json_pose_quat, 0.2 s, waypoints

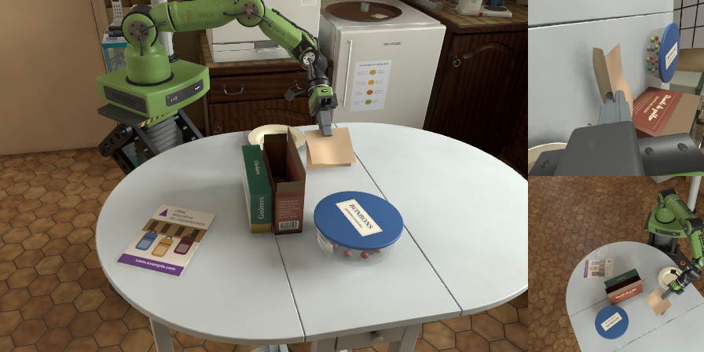R 596 122 98, 53 -54 -65, 46 -46 76, 2. Camera 1062 -866 690, -47 68 -57, 82 57 0
{"arm": {"position": [0.596, 0.122, 0.098], "rotation": [0.387, 0.839, 0.348, 0.156], "gripper": 0.002}}

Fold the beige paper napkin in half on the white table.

{"arm": {"position": [0.611, 0.106, 0.093], "rotation": [0.391, 0.838, 0.346, 0.160], "gripper": 0.001}}
